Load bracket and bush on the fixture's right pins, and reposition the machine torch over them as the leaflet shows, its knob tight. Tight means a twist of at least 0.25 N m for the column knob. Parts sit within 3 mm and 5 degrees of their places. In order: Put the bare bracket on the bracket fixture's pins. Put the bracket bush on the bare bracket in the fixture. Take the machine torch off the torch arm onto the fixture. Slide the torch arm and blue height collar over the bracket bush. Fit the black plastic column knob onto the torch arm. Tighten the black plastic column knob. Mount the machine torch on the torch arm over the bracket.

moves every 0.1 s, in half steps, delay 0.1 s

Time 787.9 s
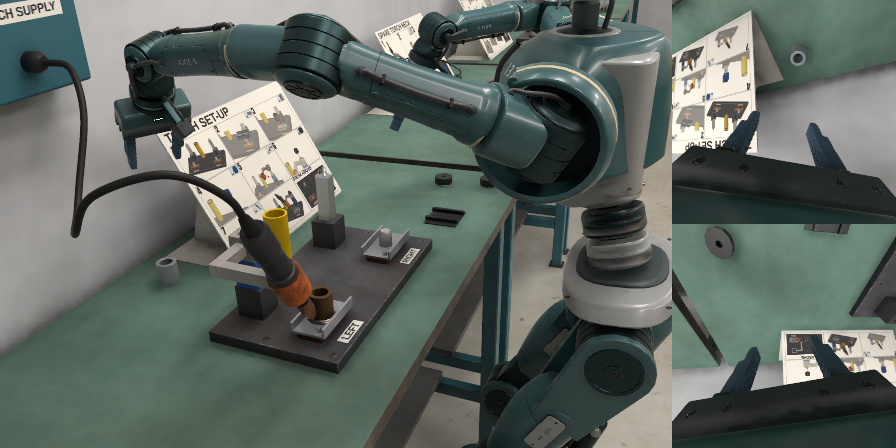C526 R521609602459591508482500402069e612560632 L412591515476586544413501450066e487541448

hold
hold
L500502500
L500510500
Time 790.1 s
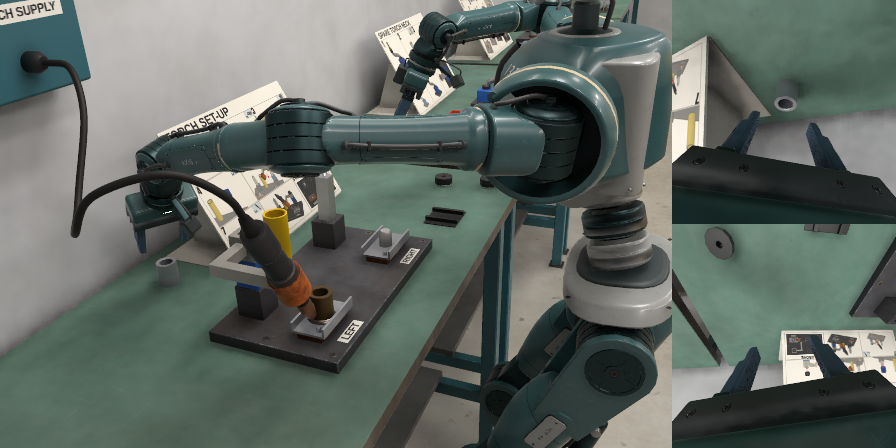C526 R521609602459591508482500402069e612560632 L408630513476586544413501450066e480566445

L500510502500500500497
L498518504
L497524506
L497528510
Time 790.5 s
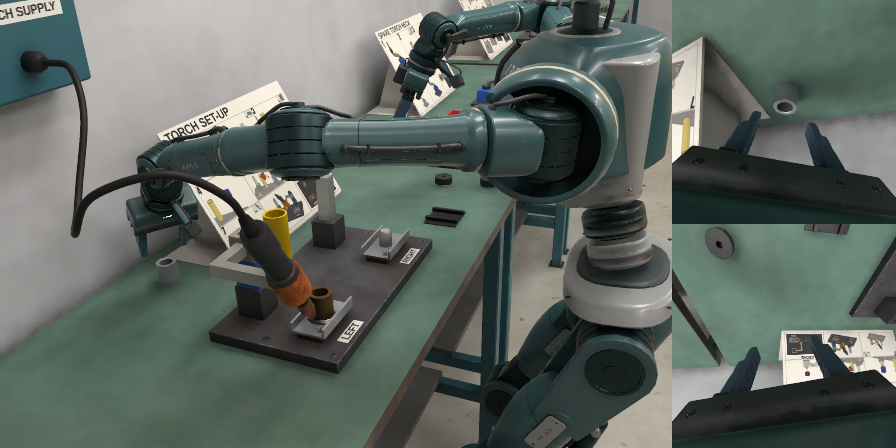C526 R521609602459591508482500402069e612560632 L408633514476586544413501450063e480567446

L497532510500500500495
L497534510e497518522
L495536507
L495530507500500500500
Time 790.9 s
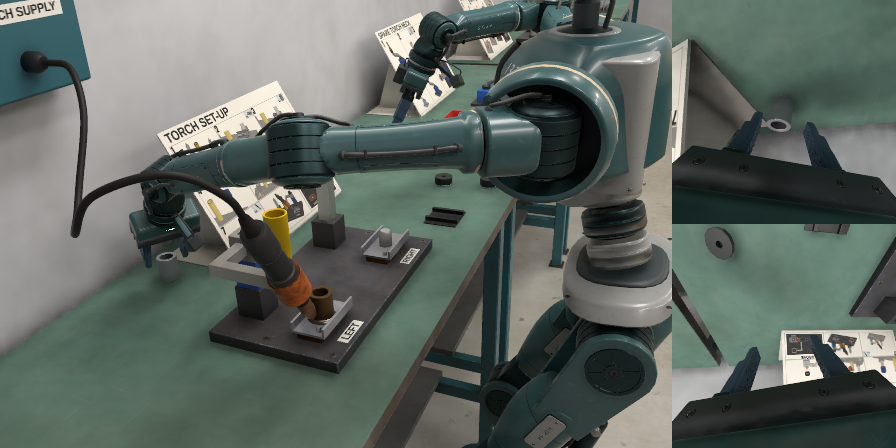C526 R521609602459591508482500402069e612560632 L407641516476586544413501450058e480572451

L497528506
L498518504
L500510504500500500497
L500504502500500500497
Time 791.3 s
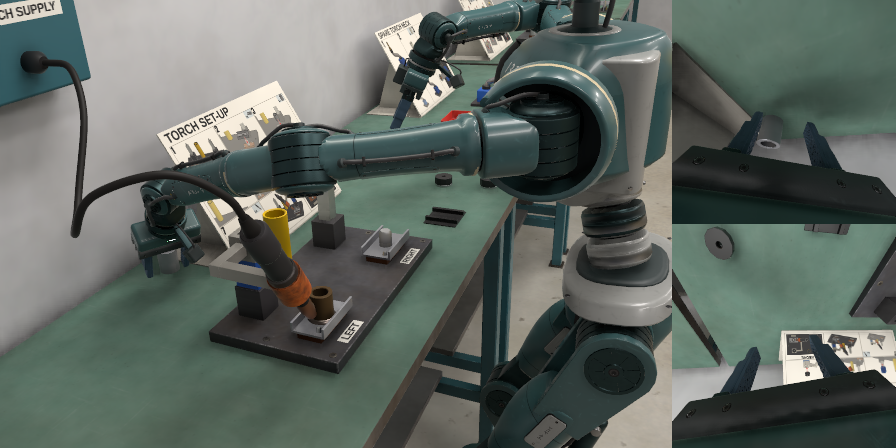C526 R521609602459591508482500402069e612560632 L406645517476587544413501451056e480576454

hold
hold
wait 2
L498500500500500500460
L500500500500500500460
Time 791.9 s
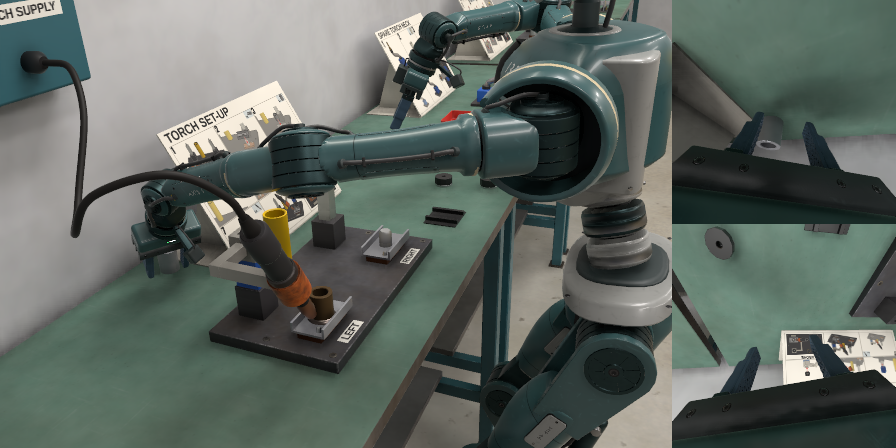C526 R521609602459591508482500402069e612560632 L406645517476587544413501451051e480576454

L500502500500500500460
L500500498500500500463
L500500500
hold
